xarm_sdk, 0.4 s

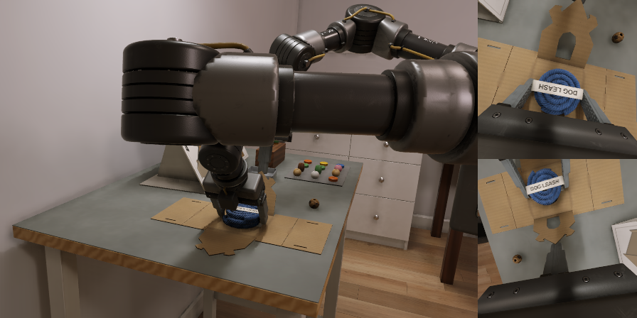R 547 -30 86, -5 25 -97, 98 20 0, 0. L 517 107 22, 12 -56 -82, -98 -20 0, 87. Camera 112 774 346, 51 -82 -25, -84 -54 4
right.set_servo_cartesian([546.9, -30.2, 85.5, 179.8, -15.0, 101.8])
right.set_gripper_position(0)
left.set_servo_cartesian([516.8, 107.2, 22.0, 180.0, -35.2, -78.2])
left.set_gripper_position(673)

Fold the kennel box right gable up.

right.set_servo_cartesian([541.6, 1.6, 92.6, 179.7, -25.5, 101.9])
left.set_servo_cartesian([516.9, 107.3, 13.9, 179.9, -34.9, -78.2])
left.set_gripper_position(632)
